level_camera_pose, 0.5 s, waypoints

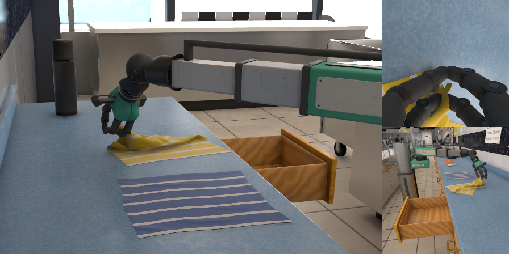R -208 368 1337, -38 74 55, -34 -66 67, 0, tips 19 -2 147, 18 7 148, -18 2 147, -18 -9 149. Camera 1184, 0 26 97, 100 -1 0
R448592584462574555466434567000t500500500i500500500m500500500r500500500

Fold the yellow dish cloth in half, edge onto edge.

R455601569468589533445454570000t500529480i500457468m500461470r500543469
